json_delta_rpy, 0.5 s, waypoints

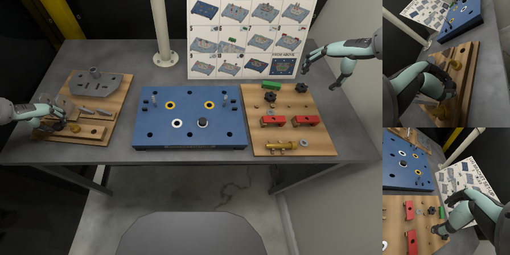R 481 -314 194, 0 -1 -100, 76 65 -1, 60, tips 13 3 104, 18 76 105, 3 76 105. L 428 410 48, 0 0 -100, -71 70 0, 20, tips 13 -23 104, 20 -56 105, 5 -56 105. Base. Head 0 50. Camera 156 1 509, 50 0 -87, 0 -100 0

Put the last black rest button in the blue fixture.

{"right": {"position": {"x": -0.2, "y": -0.1, "z": 0.1}, "thumb": {"thumb_x": 0.2, "thumb_y": 0.1, "thumb_z": -0.1}, "index": {"index_x": 0.0, "index_y": 0.5, "index_z": -0.1}, "middle": {"middle_x": -0.5, "middle_y": -0.1, "middle_z": 0.0}}, "left": {"position": {"x": -0.1, "y": -0.5, "z": 25.6}, "grip": 0.06, "thumb": {"thumb_x": 0.7, "thumb_y": -9.4, "thumb_z": -2.5}, "index": {"index_x": -0.4, "index_y": 6.6, "index_z": -1.4}, "middle": {"middle_x": -0.1, "middle_y": 4.6, "middle_z": -1.8}}, "base": {"forward": 0.0, "left": 0.1, "turn_left": 0.0}}
